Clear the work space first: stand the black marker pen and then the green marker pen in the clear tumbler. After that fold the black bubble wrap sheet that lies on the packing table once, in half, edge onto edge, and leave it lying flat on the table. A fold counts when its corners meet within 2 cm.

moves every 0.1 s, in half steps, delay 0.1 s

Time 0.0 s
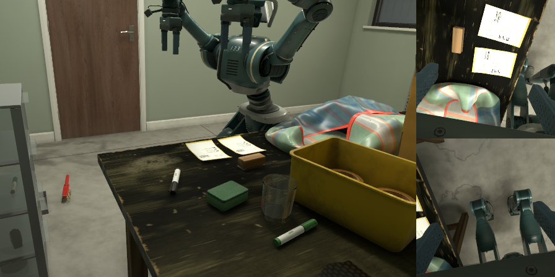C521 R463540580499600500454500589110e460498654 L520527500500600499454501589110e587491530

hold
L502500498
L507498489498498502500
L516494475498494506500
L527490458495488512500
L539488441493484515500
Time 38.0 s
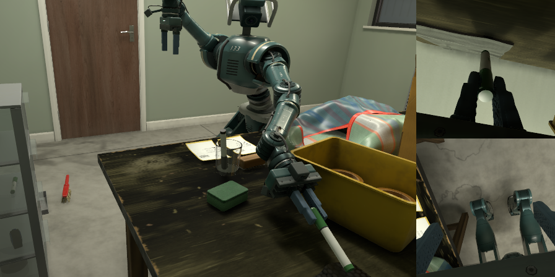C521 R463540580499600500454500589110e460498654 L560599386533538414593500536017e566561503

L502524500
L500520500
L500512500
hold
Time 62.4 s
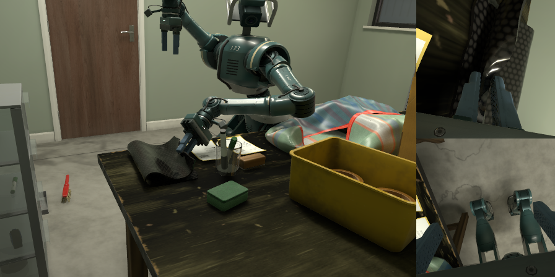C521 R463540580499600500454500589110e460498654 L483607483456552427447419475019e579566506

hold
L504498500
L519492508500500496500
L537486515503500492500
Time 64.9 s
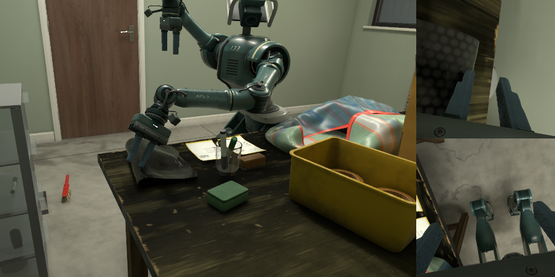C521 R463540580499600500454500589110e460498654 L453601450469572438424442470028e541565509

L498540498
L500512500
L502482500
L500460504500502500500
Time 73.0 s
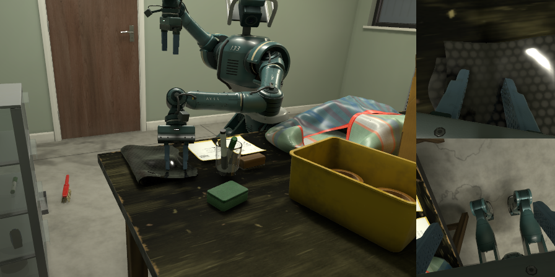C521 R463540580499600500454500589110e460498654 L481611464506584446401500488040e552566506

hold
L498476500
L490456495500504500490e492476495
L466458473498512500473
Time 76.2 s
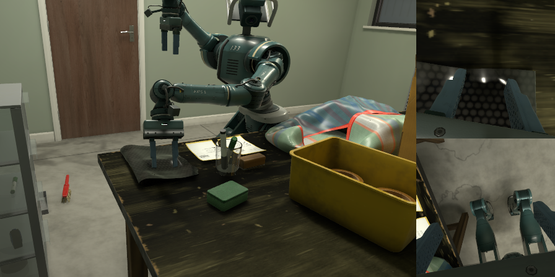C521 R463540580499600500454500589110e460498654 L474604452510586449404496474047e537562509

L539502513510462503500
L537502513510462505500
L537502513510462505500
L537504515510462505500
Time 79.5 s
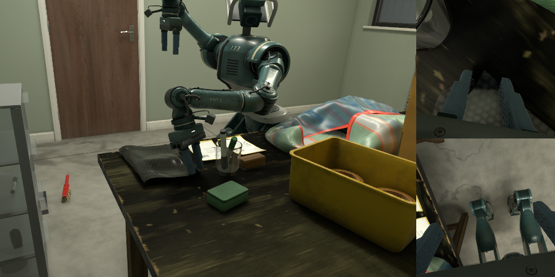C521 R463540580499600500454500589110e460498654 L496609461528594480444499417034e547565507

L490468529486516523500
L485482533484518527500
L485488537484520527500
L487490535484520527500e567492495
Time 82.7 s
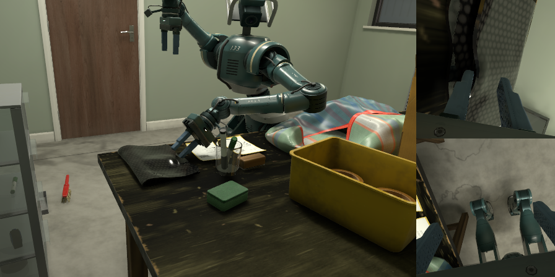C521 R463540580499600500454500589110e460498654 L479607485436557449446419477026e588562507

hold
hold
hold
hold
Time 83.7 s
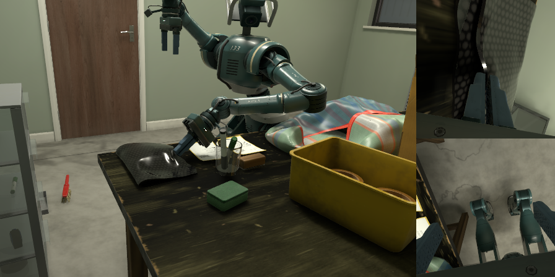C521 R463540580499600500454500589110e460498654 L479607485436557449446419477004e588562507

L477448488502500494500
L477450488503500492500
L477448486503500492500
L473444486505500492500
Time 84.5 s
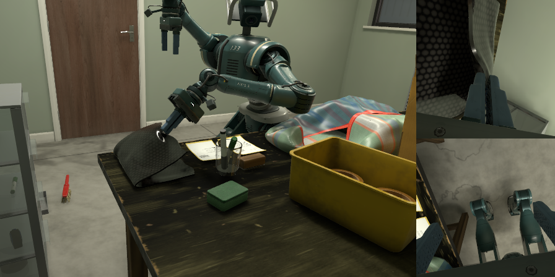C521 R463540580499600500454500589110e460498654 L469585479442566452438426473004e575563504

L467432479503500492500
L469432480503500492500
L473432482503500492500
L475430482503500490500
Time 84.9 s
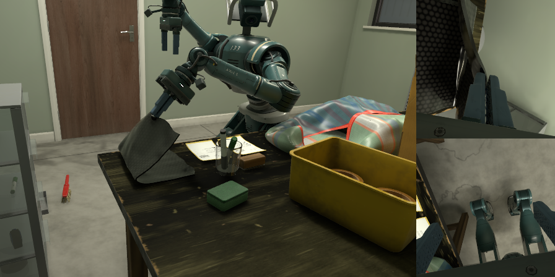C521 R463540580499600500454500589110e460498654 L462571475446571454434431472004e561561504

L479428482503500490500
L483428485503502492500
L487426487503502492500
L489426487503502492500e453446508
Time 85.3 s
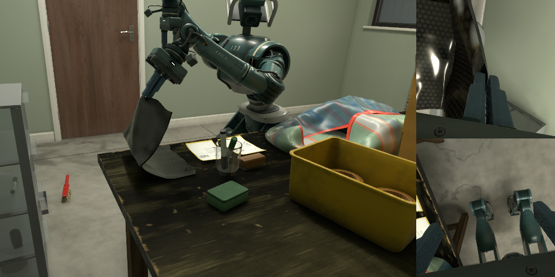C521 R463540580499600500454500589110e460498654 L458557471450575456429436470004e549554505

L491434489503500492500
L495448492502500494500
L496472496
hold
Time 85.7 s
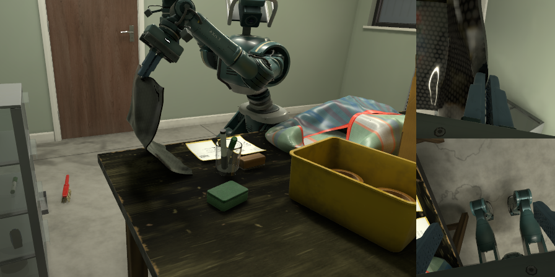C521 R463540580499600500454500589110e460498654 L456543469454579459425441470004e540544507

hold
hold
L500500500
hold
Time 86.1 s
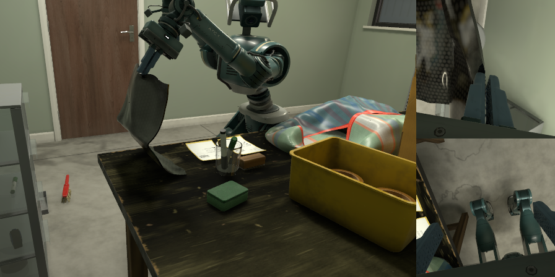C521 R463540580499600500454500589110e460498654 L456542469454579459425441470004e539544507

hold
hold
hold
hold
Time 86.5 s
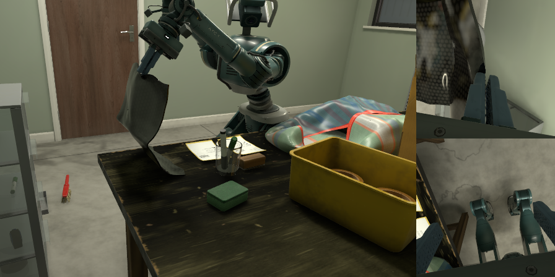C521 R463540580499600500454500589110e460498654 L456542469454579459425441470004e539544507

hold
hold
hold
hold
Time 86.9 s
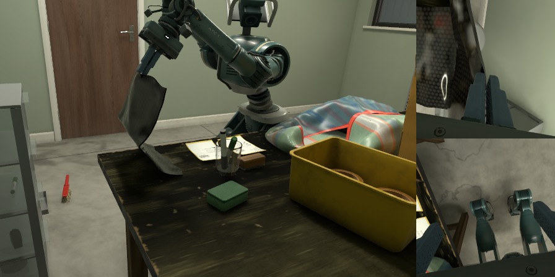C521 R463540580499600500454500589110e460498654 L456542469454579459425441469004e539544507

hold
hold
hold
hold
L506482498498502496500
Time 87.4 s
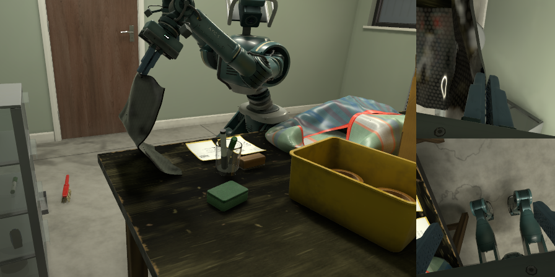C521 R463540580499600500454500589110e460498654 L456542469454579459425441469004e539544507

L514464497494502494500
L520454498493502491500
L524460496493504491500
L529476494493506491500
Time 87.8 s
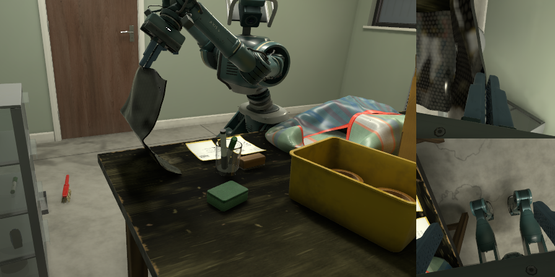C521 R463540580499600500454500589110e460498654 L458536468457579457423443472004e538540508

L535496495492506493500
L533514495494504494500
L525528494496504496500
L507542492498504500500
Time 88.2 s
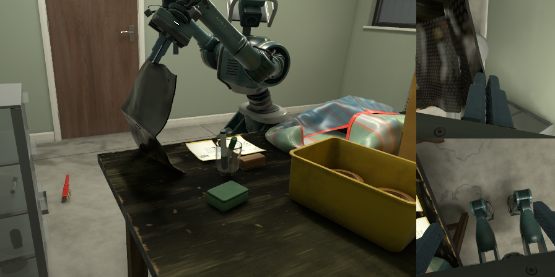C521 R463540580499600500454500589110e460498654 L465534467459579454419445478004e542540506

L490554493498502506500
L478558494497500508500
L478558494497500508500
L480558494499500508500e520526496
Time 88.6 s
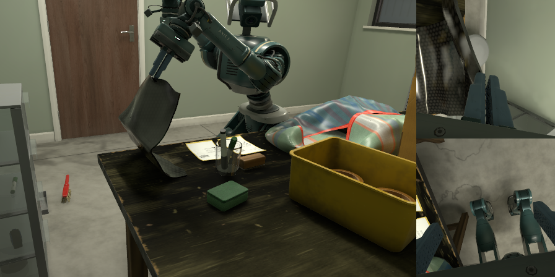C521 R463540580499600500454500589110e460498654 L464544466457577453420443480004e547547505

L484560495499500508500
L488562497497500510500
L494566500497500510500
L502568502497500510500
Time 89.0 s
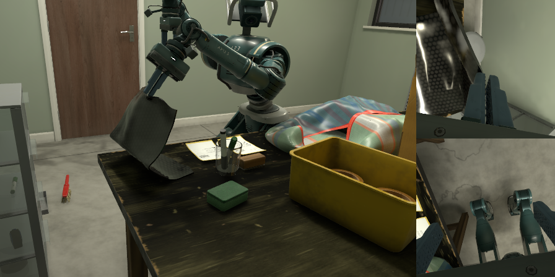C521 R463540580499600500454500589110e460498654 L460557465452574452424438481004e551553504

L508568505499500510500
L513566507499500510500
L519564508497500510500
L525562508497498510500
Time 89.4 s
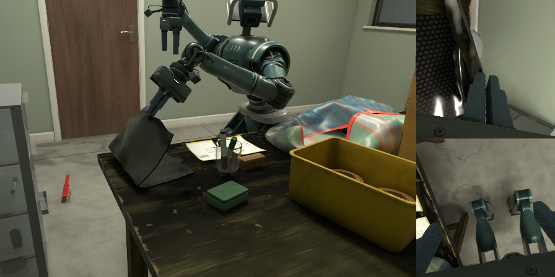C521 R463540580499600500454500589110e460498654 L462571466447569451428433482004e560560503

L529558508497498508500
L533556509499498508500
L535552509499498508500
L539552511499498508500
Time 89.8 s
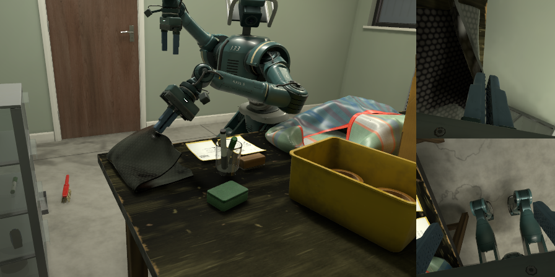C521 R463540580499600500454500589110e460498654 L467583467444565449433428482004e571563504

L539550511497498508500
L535544511498498506500
L527536508500498504500
L516522505
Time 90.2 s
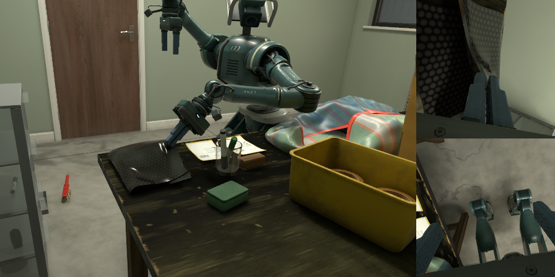C521 R463540580499600500454500589110e460498654 L475594470441561447437424483004e582562505

L506508500500500502500
hold
hold
hold
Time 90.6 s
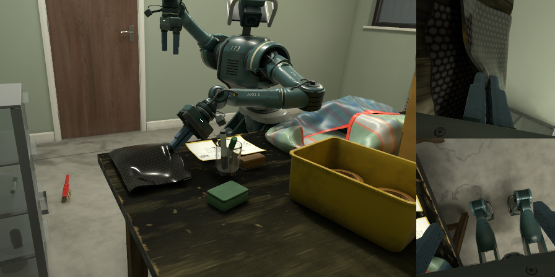C521 R463540580499600500454500589110e460498654 L477596470440560447438423482004e585561506

hold
hold
hold
hold
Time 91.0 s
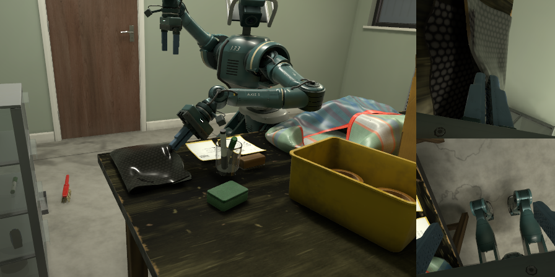C521 R463540580499600500454500589110e460498654 L477596470440560447438423482004e585561506

hold
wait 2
L499504512500494500500e494496498
L496508526500490500500e488508499
L494508532500488500500e484514499
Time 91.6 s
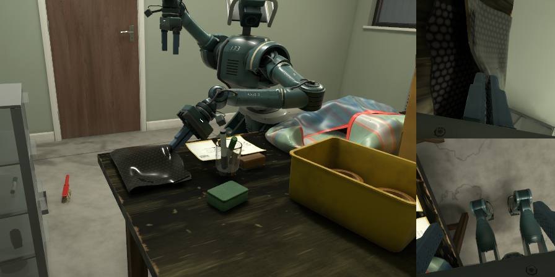C521 R463540580499600500454500589110e460498654 L477597471441560446439423481004e585560505

L495512534500488500500
L496510532500488500500
L496512532500490500500
L498512528500490500500
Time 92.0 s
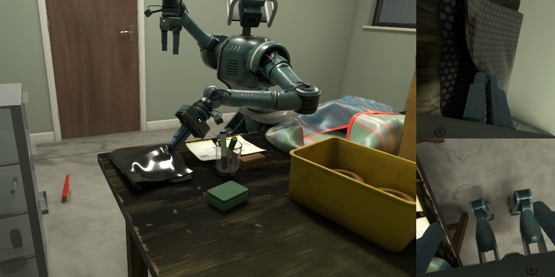C521 R463540580499600500454500589110e460498654 L476599478445560441441423477004e581564505

L500514526500492500500
L504514522500492502500
L506516521498494504500
L507516519498494504500
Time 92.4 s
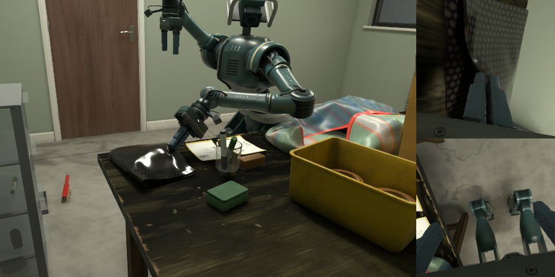C521 R463540580499600500454500589110e460498654 L476601483449560438443423473004e578567506

L505514516498494504500
L503508510
hold
hold
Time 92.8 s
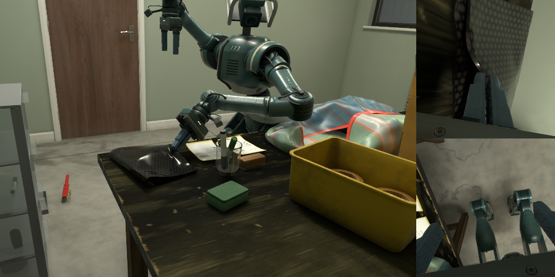C521 R463540580499600500454500589110e460498654 L477604487450557435446421472004e578569506

hold
L502508502500496500500
L506514504500492502500
L506520506500490502500
L506518506500490502500
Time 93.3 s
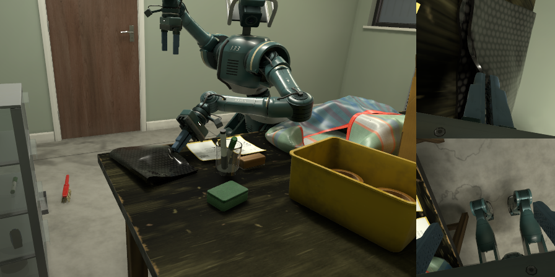C521 R463540580499600500454500589110e460498654 L478606487451557434447421471004e578570507

L508518505500490500500
L508516505500492500500
L504510504
L500504502500498502500
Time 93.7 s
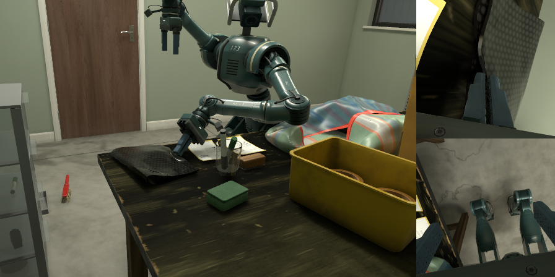C521 R463540580499600500454500589110e460498654 L479609488455557431449420467004e576573507

hold
hold
hold
hold
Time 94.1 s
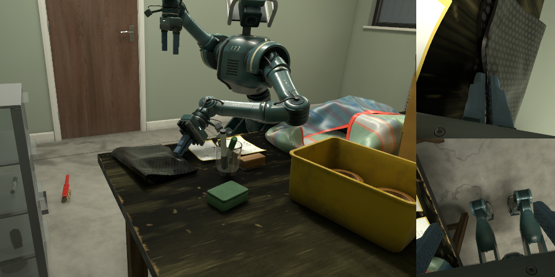C521 R463540580499600500454500589110e460498654 L479610488456556430450420467004e576574507

hold
L500498500500500500514
hold
hold
L504500502
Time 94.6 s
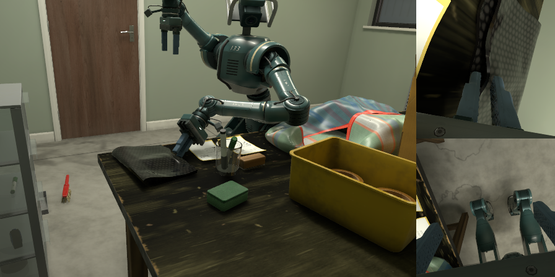C521 R463540580499600500454500589110e460498654 L479609488455556430450420467017e576573507

L515496509
L529490518500500498540
L534484521498502494540
L533478519499504488540
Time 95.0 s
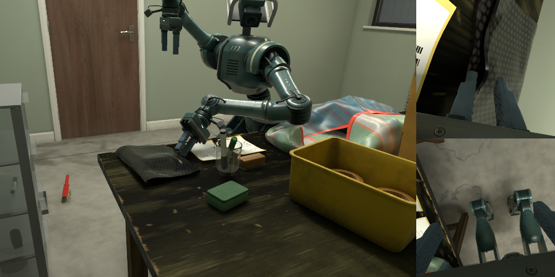C521 R463540580499600500454500589110e460498654 L482608490456556430450420467026e578572507

L523474508500506480534
L518468497498510472500
L513466493497512466500
L513464491497512466500
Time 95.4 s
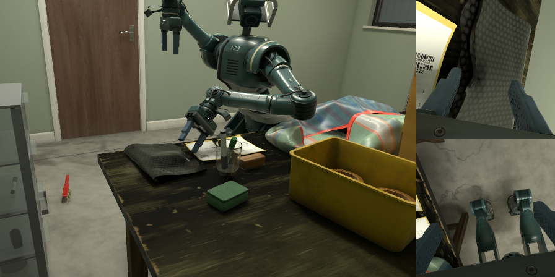C521 R463540580499600500454500589110e460498654 L488603492460561432438427471062e580568506

L513462489497512466500
L513464489497512466500
L513464491497512466500
L511468491498512468500
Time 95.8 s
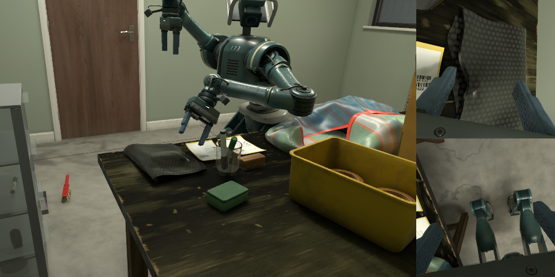C521 R463540580499600500454500589110e460498654 L490595490471568433419445479069e578565505

L509474493498510474500
L506482494499506482500
L504490496499502492500e494490498
hold
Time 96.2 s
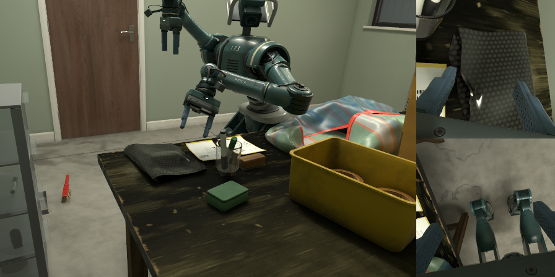C521 R463540580499600500454500589110e460498654 L492590489480573434409461485069e574563504

L500500500500500500500
hold
L502500500500500498540
L514494501498502494500
L528488502499506488500
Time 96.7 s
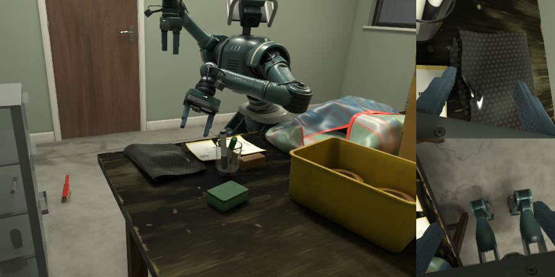C521 R463540580499600500454500589110e460498654 L493589489481573434408463485069e574562504

L544482503498508480500
L554480502498510474500
L563482493498510470500
L568488479498510470500
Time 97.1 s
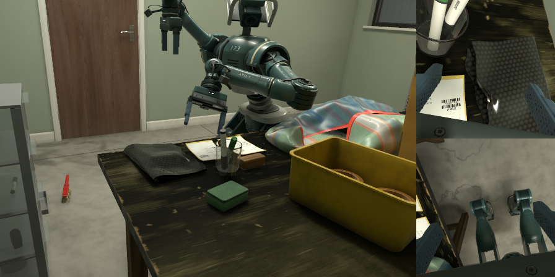C521 R463540580499600500454500589110e460498654 L501586489487574434404475491105e579559504

L569498465498510472500
L564508457498508476500
L549510460497506482500
L535508469499504488500
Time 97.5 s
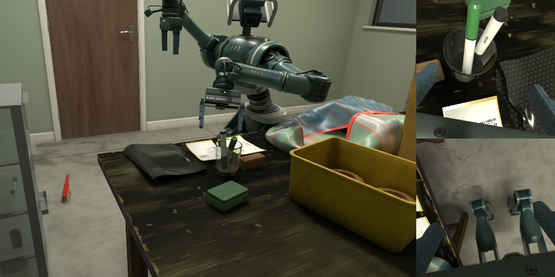C521 R463540580499600500454500589110e460498654 L515585483497575433400494498109e589553506

L517504483
hold
hold
hold
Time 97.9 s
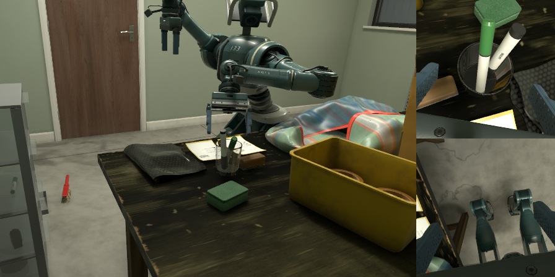C521 R463540580499600500454500589110e460498654 L519587479500574433400500500109e594550507

hold
L499516488
L500532474
L501540464
L501540464
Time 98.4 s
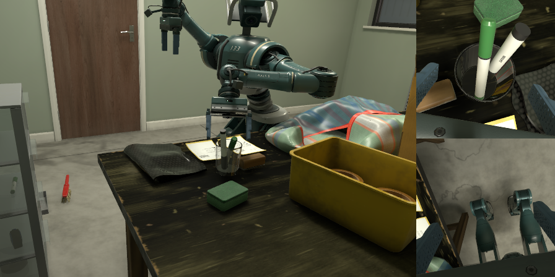C521 R463540580499600500454500589110e460498654 L519591475500574433400500500109e594550507

L501536466
L500532472
L499518484
hold
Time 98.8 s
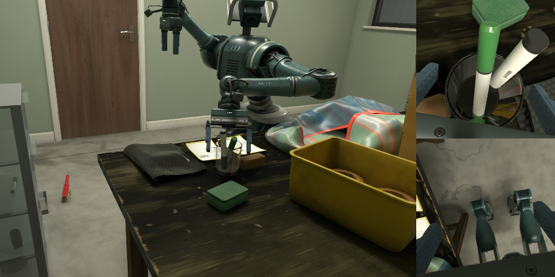C521 R463540580499600500454500589110e460498654 L519598469500574433400500500109e594551507

L500500500
L500500500500500500493
hold
L500500500500500500493
L500500500500500500493
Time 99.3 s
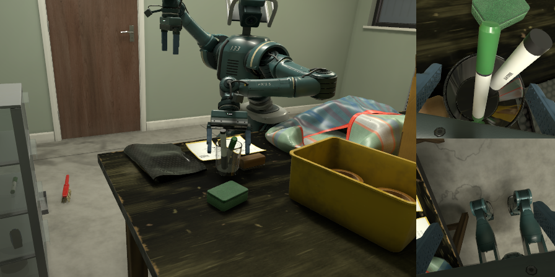C521 R463540580499600500454500589110e460498654 L519598469500574433400500500102e594551507

L500500500500500500493
L500500500500500500493
L500500500500500500493
L500500500500500500493
